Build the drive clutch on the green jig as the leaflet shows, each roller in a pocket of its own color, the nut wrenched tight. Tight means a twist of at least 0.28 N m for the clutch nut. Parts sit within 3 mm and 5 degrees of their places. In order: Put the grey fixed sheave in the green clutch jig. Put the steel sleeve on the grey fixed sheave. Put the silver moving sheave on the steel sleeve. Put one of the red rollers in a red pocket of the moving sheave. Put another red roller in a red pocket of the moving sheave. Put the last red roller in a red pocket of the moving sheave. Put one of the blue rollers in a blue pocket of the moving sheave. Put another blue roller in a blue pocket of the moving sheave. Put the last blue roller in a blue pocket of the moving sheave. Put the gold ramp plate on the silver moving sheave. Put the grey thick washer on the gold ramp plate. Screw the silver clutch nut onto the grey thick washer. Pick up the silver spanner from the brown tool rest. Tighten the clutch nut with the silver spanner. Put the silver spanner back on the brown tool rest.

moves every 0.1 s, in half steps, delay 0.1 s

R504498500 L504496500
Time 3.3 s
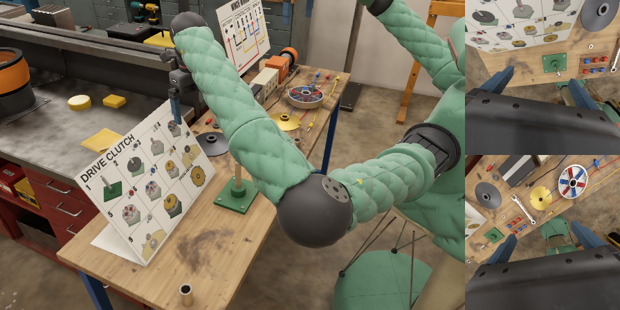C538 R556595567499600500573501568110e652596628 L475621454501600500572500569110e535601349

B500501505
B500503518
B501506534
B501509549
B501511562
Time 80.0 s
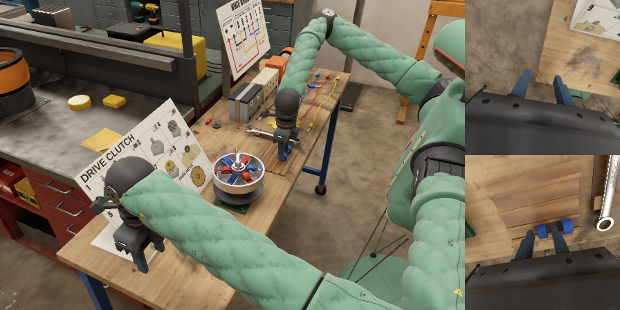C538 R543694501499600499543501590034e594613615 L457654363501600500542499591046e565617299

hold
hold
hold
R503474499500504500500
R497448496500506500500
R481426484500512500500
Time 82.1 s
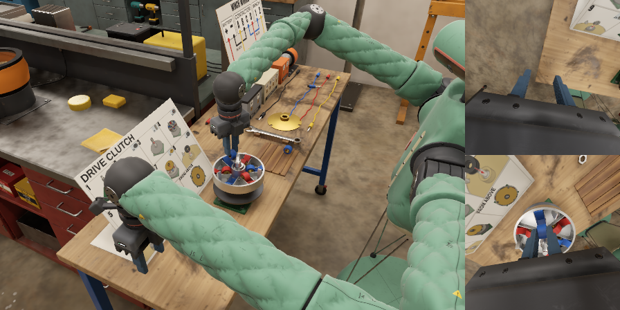C538 R497664466500600500582500558017e571597571 L457654363501600500542499591046e565616299

R504498500
hold
hold
hold
R504506502
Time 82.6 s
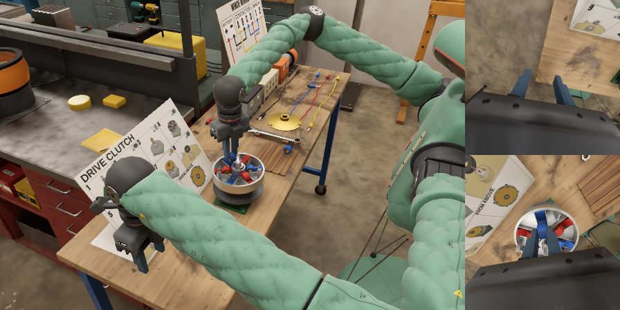C538 R497666466499600500582501557017e570598570 L457654363501600500542499591046e565616299

R506514501
R506520501
R504520500
R504522502
R502520501
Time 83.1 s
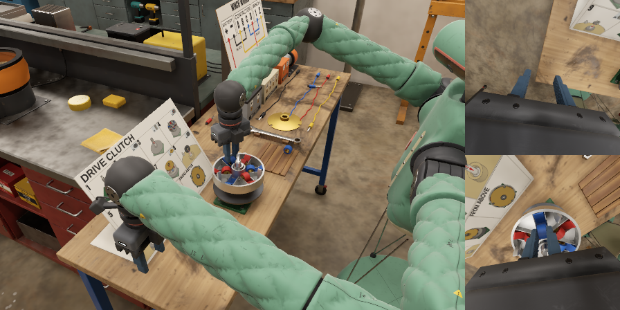C538 R497670466499600500582501557017e569600571 L457654363501600500542500591046e565616299

R502510501
hold
hold
R504500502500500500515
R504500502500500500509
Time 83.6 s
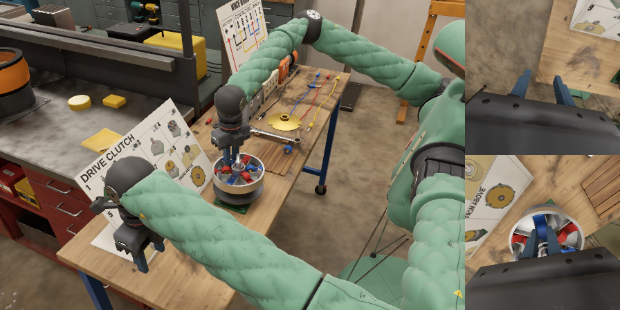C538 R497673466499600500582501557017e569601571 L457654363501600500542499591046e565616299

hold
hold
hold
hold
R502482501
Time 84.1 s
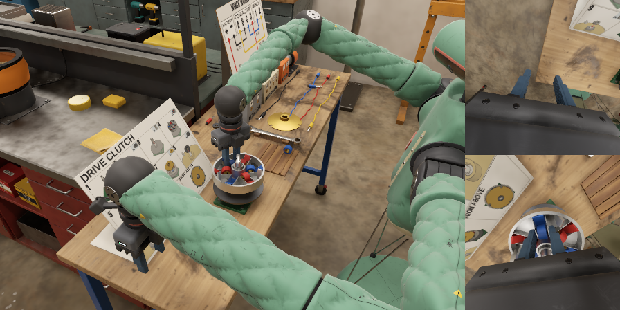C538 R497673466499600500582501557026e569601571 L457654363501600500542499591046e565616299

R502458501
R504428502
R503402504500496500500e509466482
R519418516500490500508
R548460539500482500500
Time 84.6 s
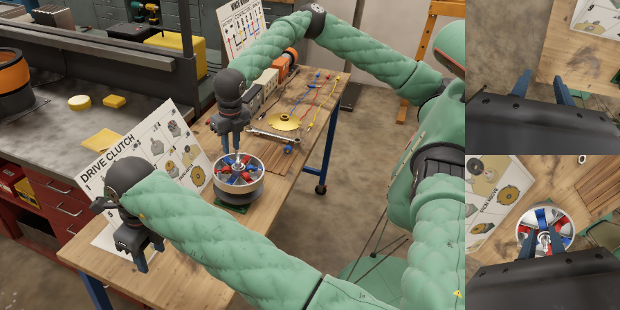C538 R497658466499600500581501559026e571596571 L457654363501600500542499591046e565616299

R573510561500478500500
R579534571500478500500
R582544570500480500500e531526575
R583548568501480498500e533526574
R584546569501478498500e538528574
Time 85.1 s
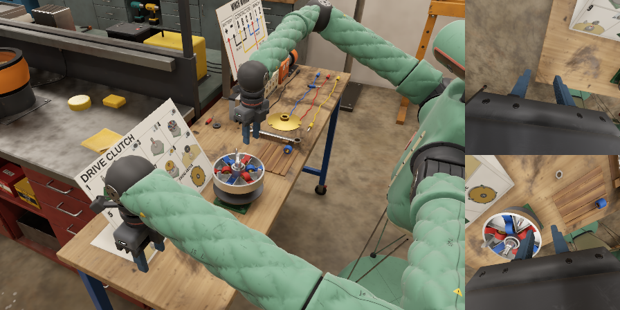C538 R515663482498600499569502573034e581596588 L457653364501600500542500591046e565616299

R583542567501478498500e541532573
R583540568500480500500e541534571
R580542569500480500500e546534571
R581542572501480498500e550536571
R580540569501480498500e552536567
